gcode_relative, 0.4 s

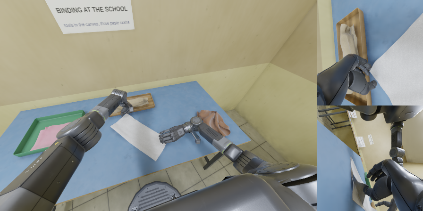R 359 -136 46, 31 75 -59, -54 65 54, 24, tips 15 27 124, 21 67 126, 4 65 125, -13 67 122, -28 70 110. L 629 83 43, -2 50 -86, -58 70 42, 24, tips 15 -29 124, 21 -68 126, 4 -67 126, -13 -65 122, -28 -68 110. Base. Camera 70 -23 673, 66 -19 -73, -27 -96 0

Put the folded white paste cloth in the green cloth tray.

T1 G91 G1 X0.5 Y-1.8 Z-0.1 A-0.4 B-0.2 C0.0 S29.9
T1 M100 (thumb) 0.0 1.1 0.0
T1 M100 (index) -0.1 -1.2 -0.3
T1 M100 (middle) 0.0 1.7 0.4
T1 M100 (ring) 0.8 2.2 0.0
T1 M100 (little) 0.5 2.0 -0.1
T2 G91 G1 X-0.4 Y-1.0 Z0.3 A-0.3 B-0.2 C0.0 S30.5
T2 M100 (thumb) 0.1 -1.3 0.6
T2 M100 (index) 0.1 1.8 -0.3
T2 M100 (middle) 0.0 0.9 -0.2
T2 M100 (ring) 0.9 -3.6 0.0
T2 M100 (little) 0.7 -2.0 -0.7
